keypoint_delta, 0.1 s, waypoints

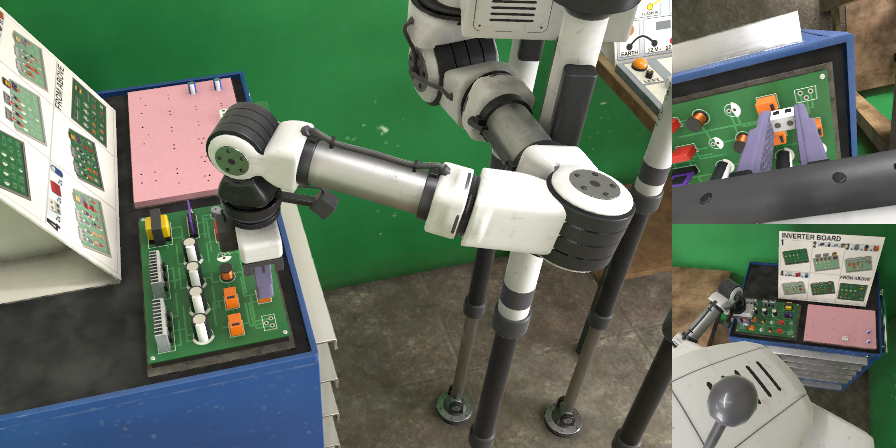R -107 701 620, 0 100 0, 23 0 -97, 21. Base. Camera 1732, -1 70 72, 100 2 0

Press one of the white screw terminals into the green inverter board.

R506509478505499478495499519 B500500500
